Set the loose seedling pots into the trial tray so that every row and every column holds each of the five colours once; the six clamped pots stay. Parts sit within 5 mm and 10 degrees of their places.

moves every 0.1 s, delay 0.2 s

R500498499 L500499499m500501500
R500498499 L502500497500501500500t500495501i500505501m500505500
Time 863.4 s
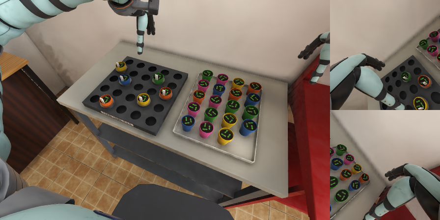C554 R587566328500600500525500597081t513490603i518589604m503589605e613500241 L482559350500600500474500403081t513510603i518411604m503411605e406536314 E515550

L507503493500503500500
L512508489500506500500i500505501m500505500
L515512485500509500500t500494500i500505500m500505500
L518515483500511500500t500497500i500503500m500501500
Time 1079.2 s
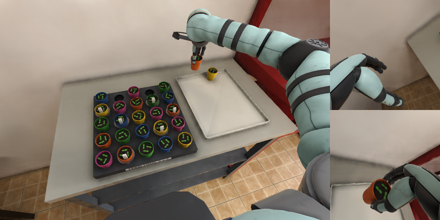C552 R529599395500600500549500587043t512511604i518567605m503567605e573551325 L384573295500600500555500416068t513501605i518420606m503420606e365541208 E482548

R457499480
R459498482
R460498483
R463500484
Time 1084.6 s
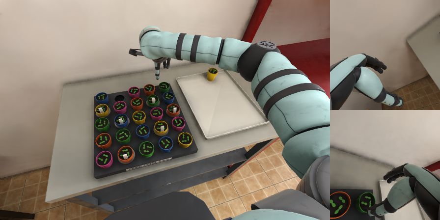C552 R501605384500600500536500593068t512499605i517580605m504580605e562555327 L384574295500600500555500416068t513501605i518420606m503420606e366541208 E482548

R547499519500488500500
R548499520501489500500
R549499519501489500500
R548499517500488500500
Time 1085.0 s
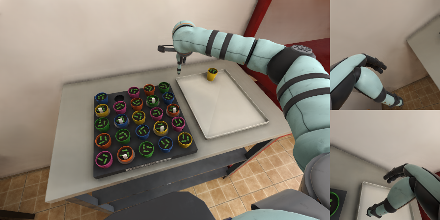C552 R522605393500600499520501598068t512499605i517580605m504580605e579555323 L384574295500600500555500416068t513501605i518420606m503420606e365541208 E482548

R546498517500489500500
R542499517500491500500
R539502516500492500500e509500495
R536505515501492500500
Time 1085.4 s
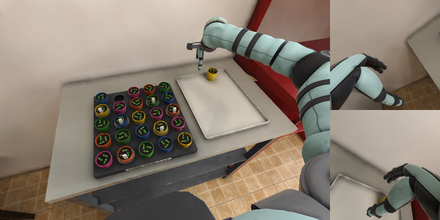C552 R542605402500600499503501600068t512499605i517580605m504580605e588555319 L384573295500600500555500416068t513501605i518420606m503420606e365541208 E482548

R531510512501494500500
R525516508500495500500
R516520505
R510522504501499500500
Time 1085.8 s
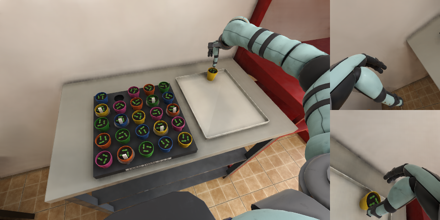C552 R557609408500600500492500600068t512499605i517580605m504580605e590557317 L384573295500600500555500416068t513501605i518420606m503420606e365541208 E482548

R504521501
R501519499
R500516499
R500513499
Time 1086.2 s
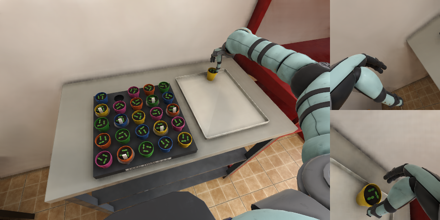C552 R561619410500600500490500599068t512499605i517580605m504580605e588563317 L384573295500600500555500416068t513501605i518420606m503420606e365541208 E482548

R500509499
R500506499
R500503499
hold
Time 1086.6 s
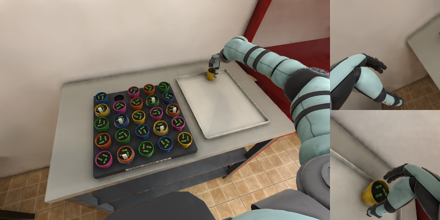C552 R561625410500600500490500600068t512499605i517580605m504580605e586566318 L384573295500600500555500416068t513501605i518420606m503420606e365541208 E482548

hold
R500498498
hold
Rt500503500i500497500m500497500
Rt500505500i500495500m500495500
Rm500495500
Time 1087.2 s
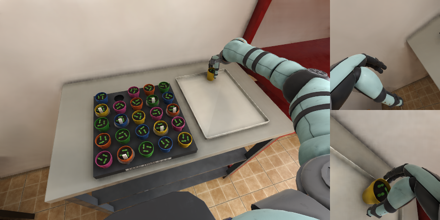C552 R561625410500600500490500600068t512499605i517580605m504580605e586566318 L384573295500600500555500416068t513501605i518420606m503420606e365541208 E482548

Rt500505500i500495500m500495500
Rt500505500i500495500m500495500
Ri500495500m500495500
Rt500504500i500495500m500495500
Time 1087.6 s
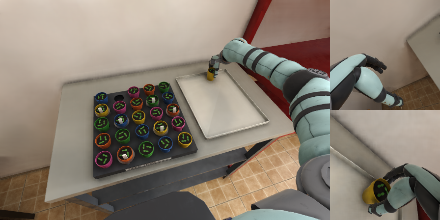C552 R561625410500600500490500600057t513505605i517574605m504574605e586566318 L384573295500600500555500416068t513501605i518420606m503420606e365541208 E482548

Rt500504500i500495500m500495500
Rt500504500i500495500m500495500
Rt500499500i500498500m500495500
Rt500499500i500501500m500498500
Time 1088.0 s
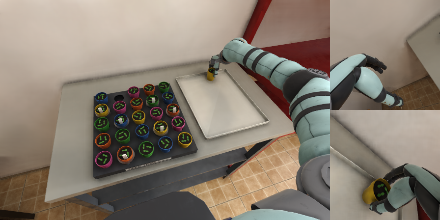C552 R561625410500600500490500600047t513509605i517568605m504568605e586566318 L384573295500600500555500416068t513501605i518420606m503420606e365541208 E482548

Rt500507500i500497500
Rt501515498i500492499m500498499
Rt501519498i500489499m500496499
Rt501517498
Rt501517498i500487498m500493499
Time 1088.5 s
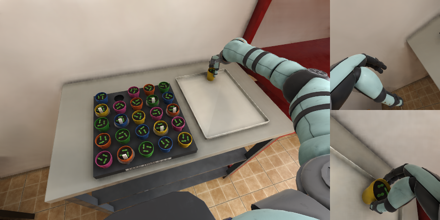C552 R561625410500600500490500600044t513510604i517567605m504566605e586566318 L384573295500600500555500416068t513501605i518420606m503420606e365541208 E482548

hold
hold
R499498499
hold
hold
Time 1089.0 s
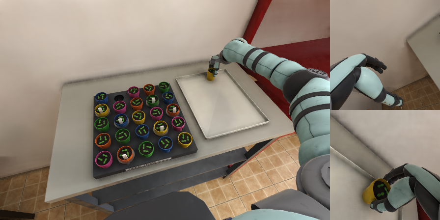C552 R561625410500600500490500600043t513510605i518566605m504565605e586566318 L384573295500600500555500416068t513501605i518420606m503420606e365541208 E482548

R500498498
hold
R500495499
R500488499
R501481498
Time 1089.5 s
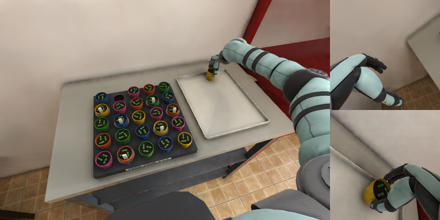C552 R560625410500600500490500600043t513510605i518566605m504565605e586565318 L384573295500600500555500416068t513501605i518420606m503420606e365541208 E482548

R501475498
R499469498500499500500
R496464498500498500500
R488463496500496500500e501482502
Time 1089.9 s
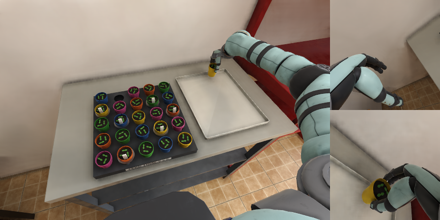C552 R560615410500600500490500599043t513510605i518566605m504565605e589561317 L384573295500600500555500416068t513501605i518420606m503420606e365541208 E482548

R476465491500494500500
R465473485500492500500
R458484482499491500500
R454493482499490500500
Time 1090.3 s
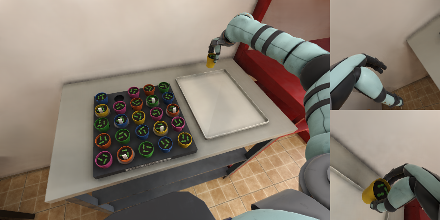C552 R550601406500600501481499598043t513510605i518566605m504565605e590554317 L384573295500600500555500416068t513501605i518420606m503420606e365541208 E482548

R451497482500489501500
R452498481500489501500
R452498480500489500500
R453498479500488500500
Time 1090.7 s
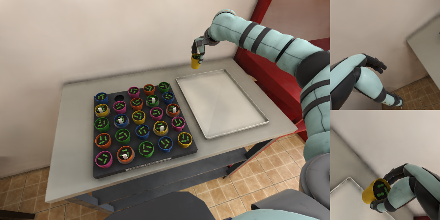C552 R529600398500600500465500594043t513510605i518566605m504565605e586554320 L384573295500600500555500416068t513501605i518420606m503420606e365541208 E482548

R454497479500487501500e482500508
R454497480499487501500
R454498481499488500500
R453498482500487500500
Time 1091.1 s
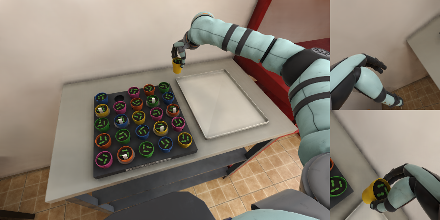C552 R508600389500600500448500586043t513510605i518566605m504565605e578555323 L384574295500600500555500416068t513501605i518420606m503420606e365541208 E482548

R453498482500487500500
R454498482500488501500
R455499482500488501500
R456499482500489500500
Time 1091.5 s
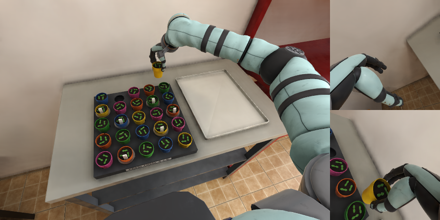C552 R487600381500600500433500574043t513510605i518566605m504565605e566557326 L384574295500600500555500416068t513501605i518420606m503420606e366541208 E482548

R458499481500490500500
R460499482501490501500
R462501483501491501500
R465503485500493501500
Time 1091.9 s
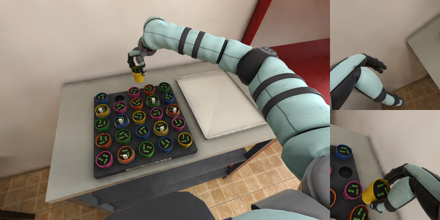C552 R467600373501600500421500562043t513510605i518566605m504565605e552558327 L384574295500600500555500416068t513501605i518420606m503420606e366541208 E482548

R469507487500494501500
R475512489500494500500
R480517491500495500500
R487521493501496501500
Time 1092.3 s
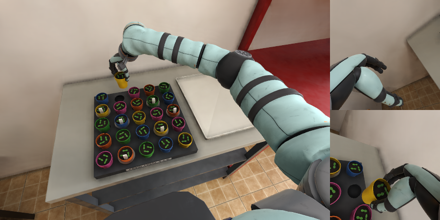C552 R453604368501600500415501553043t513510605i518566605m504565605e540561326 L384574295500600500555500416068t513501605i518420606m503420606e366541208 E482548

R493523496501497501500
R498521498500498500500
R501519499500499500500
R501517499
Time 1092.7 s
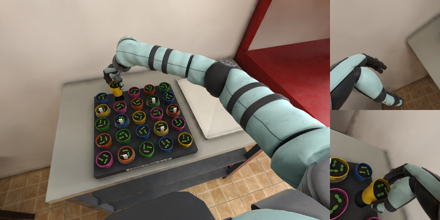C552 R448615366500600500413501549043t513510605i518566605m504565605e535567324 L384574295500600500555500416068t513501605i518420606m503420606e366541208 E482548

R501515499
R501512499
R501509498
R502508498
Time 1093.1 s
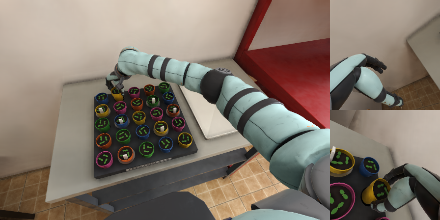C552 R448622366500600500413500549043t513510605i518566605m504565605e534571322 L384574295500600500555500416068t513501605i518420606m503420606e366541208 E482548

R502506499t502518497i499488498
R502503499
hold
hold
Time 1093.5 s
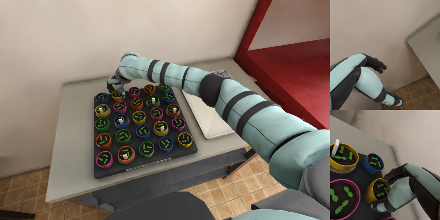C552 R448626366500600500413500549043t513510605i518566605m504565605e534572321 L384574295500600500555500416068t513501605i518420606m503420606e366541208 E482548

hold
hold
R502498500
hold
hold
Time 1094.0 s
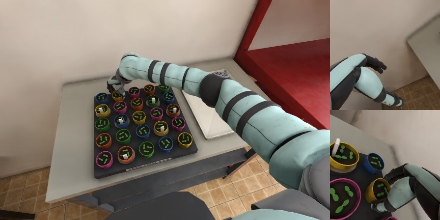C552 R448625366500600500413500549043t513510605i518566605m504565605e534572321 L384574295500600500555500416068t513501605i518420606m503420606e366541208 E482548

hold
R502499499t500509499i499494499m500497499
Rt499500500i500499500m500499500
Rt500499500i500501500m500501500
Rt500499500i500502500m500502500
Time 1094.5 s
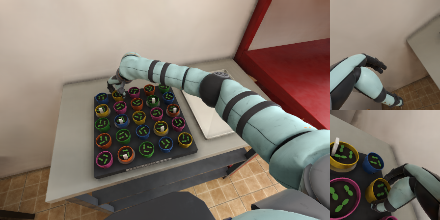C552 R448626366500600500413500549045t513509605i517567605m503565605e534573322 L384574295500600500555500416068t513501605i518420606m503420606e366541209 E482548

Rt500499500i500502500m500503500
Rt500498500i500503500m500503500
R501498499t500492500i500508500m500509500
Rt500490500i500510500m500512500
Rt500493500i500508500
Rm500505500
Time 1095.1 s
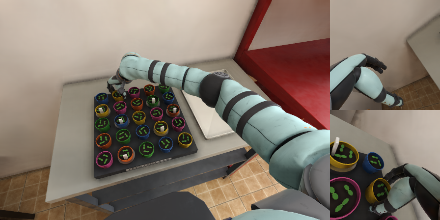C552 R448626366500600500413500549061t513502605i518575605m503575605e534573321 L384574295500600500555500416068t513501605i518420606m503420606e366541208 E482548

hold
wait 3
R502492499t500494500i500507500m500506500e500494503
R501486499t500491499i500508500m500510500
R501480498i500508499
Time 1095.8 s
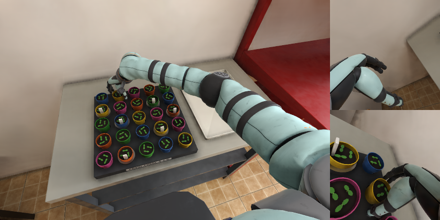C552 R448625366500600500413500549069t513498605i518580605m503580605e534571322 L384574295500600500555500416068t513501605i518420606m503420606e366541208 E482548

R501475498
R502469499500501500500
R503464498500502500500
R509460498500503500500
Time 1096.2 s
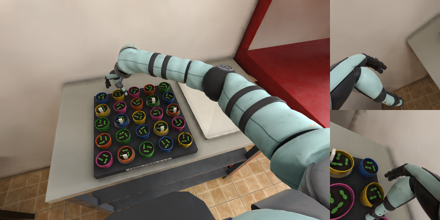C552 R448616366500600500413500549081t513490603i518588604m503589605e536566324 L384574295500600500555500416068t513501605i518420606m503420606e366541208 E482548

R517459498500505500500
R527462496499506500500
R534465495499506500500
R540469496500506500500
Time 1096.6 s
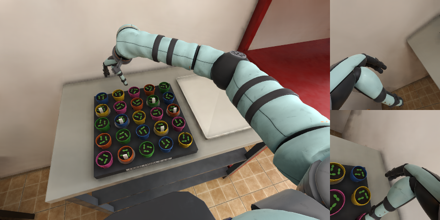C552 R454599365500600501416500554081t513490603i518589604m503589605e545557327 L384574295500600500555500416068t513501605i518420606m503420606e366541208 E482548

R543474496500506500500
R546478495499506500500e540483497
R548481494499506499500
R547483493499506499500
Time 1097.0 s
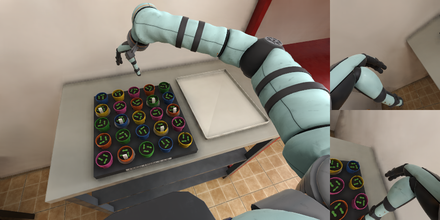C552 R471586364499600501422499562081t513490603i518589604m503589605e563550327 L384574295500600500555500416068t513501605i518420606m503420606e366541208 E482548

R546484493499506500500
R545485494499506500500
R544487494499505499500
R542489495499505499500
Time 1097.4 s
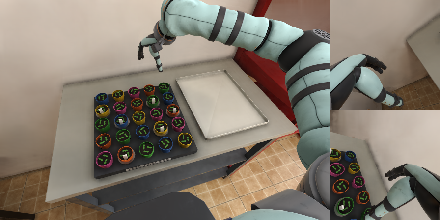C552 R491579361499600501428499569081t513490603i518589604m503589605e581544322 L384574296500600500555500416068t513501605i518420606m503420606e365541209 E482548

R539490496499505500500
R535492495499505500500
R532494494499504499500
R529494495499503499500
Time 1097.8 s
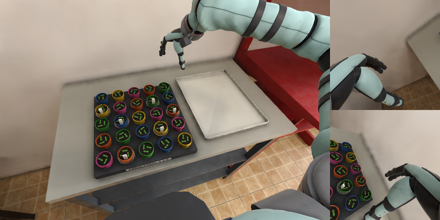C552 R508575360499600501433499575081t513490603i518589604m503589605e595540314 L384574296500600500555500416068t513501605i518420606m503420606e365541209 E482548

R527495496499503500500
R524495496500503500500
R522495496500503499500
R518496496500503499500
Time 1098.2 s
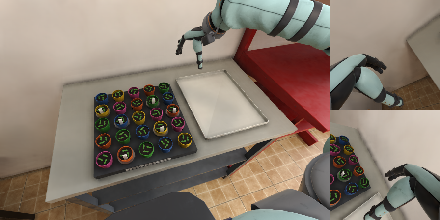C552 R521573358499600500437500578081t513490603i518589604m503589605e603537307 L384574296500600500555500416068t513501605i518420606m503420606e365541209 E482548

R514496497500502500500
R512496498
R510496499500501500500
R506497499
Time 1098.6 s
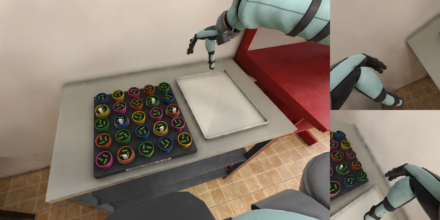C552 R528572357500600500440500580081t513490603i518589604m503589605e608535302 L384574296500600500555500416068t513501605i518420606m503420606e365542209 E482548

hold
hold
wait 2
R500499499
R499499499
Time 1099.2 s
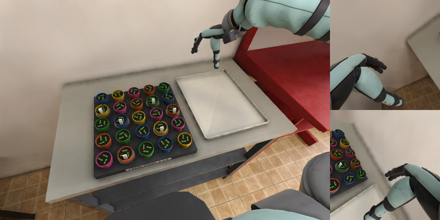C552 R530571357500600500441500581081t513490603i518589604m503589605e608534301 L384574296500600500555500416068t513501605i518420606m503420606e365542209 E482548

hold
hold
hold
hold
hold
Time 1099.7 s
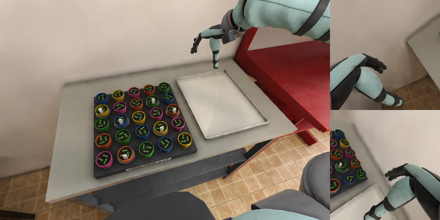C552 R530571357500600500441500581081t513490603i518589604m503589605e608535301 L384574296500600500555500416068t513501605i518420606m503420606e365541209 E482548

hold
hold
hold
hold
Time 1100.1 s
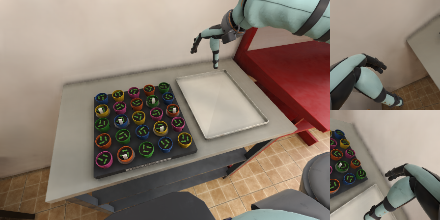C552 R530571357500600500441500581081t513490603i518589604m503589605e608535301 L384574296500600500555500416068t513501605i518420606m503420606e365541209 E482548

hold
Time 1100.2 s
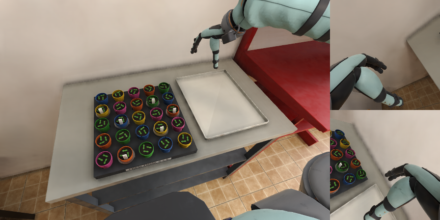C552 R530571357500600500441500581081t513490603i518589604m503589605e608535301 L384574296500600500555500416068t513501605i518420606m503420606e365541209 E482548

hold
hold
hold
hold
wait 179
done
